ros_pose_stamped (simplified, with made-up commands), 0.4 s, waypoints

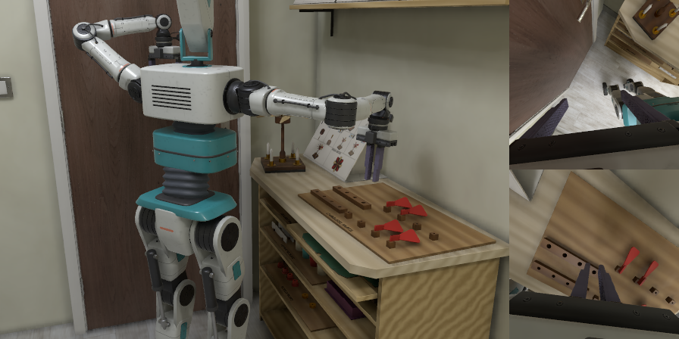R 310 -545 954, -6 4 -100, -22 -98 -2, 20. L 262 326 1201, 0 0 -100, 0 -100 0, 128. Base. Camera -1308 -1155 1492, 79 53 -29, 56 -83 -1
right_pose: {position: {x: 0.3098, y: -0.5449, z: 0.9539}, orientation: {x: -0.993, y: 0.110, z: 0.034, w: 0.016}}
right_gripper: {position: 0.0204}
left_pose: {position: {x: 0.2622, y: 0.3264, z: 1.2005}, orientation: {x: 1.000, y: 0.000, z: 0.000, w: 0.001}}
left_gripper: {position: 0.1280}
base: {forward: 0.0000, left: 0.0000, turn_left: 0.000}

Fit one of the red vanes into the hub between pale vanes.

right_pose: {position: {x: 0.2725, y: -0.6248, z: 0.9253}, orientation: {x: -0.950, y: 0.309, z: 0.037, w: 0.011}}
left_pose: {position: {x: 0.2623, y: 0.3264, z: 1.2006}, orientation: {x: 1.000, y: 0.000, z: 0.000, w: 0.000}}
base: {forward: -0.0001, left: 0.0000, turn_left: 0.000}
